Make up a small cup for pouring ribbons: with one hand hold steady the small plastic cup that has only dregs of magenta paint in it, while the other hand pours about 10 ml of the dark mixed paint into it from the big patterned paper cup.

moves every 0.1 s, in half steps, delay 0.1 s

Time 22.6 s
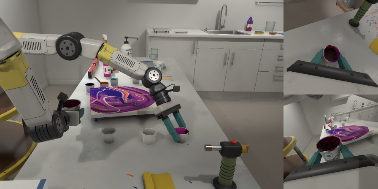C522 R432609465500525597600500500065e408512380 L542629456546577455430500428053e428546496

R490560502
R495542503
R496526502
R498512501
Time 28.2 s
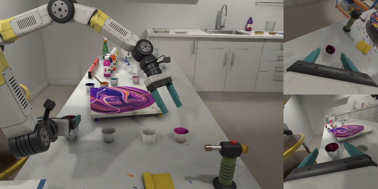C522 R431602444499526597600500501103e399502375 L533602465546577455430500428082e421511503

done
